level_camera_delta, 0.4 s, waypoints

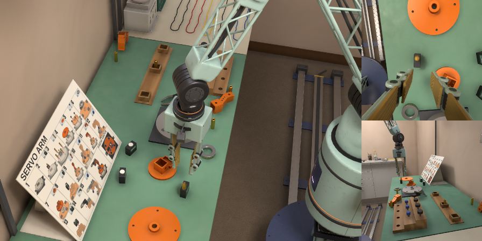R 57 1229 1043, 0 100 3, -91 -2 41, 44. Base. Camera 1339, 3 71 71, 100 -4 0

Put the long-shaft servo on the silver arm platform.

R501508469497490499500 B500500500
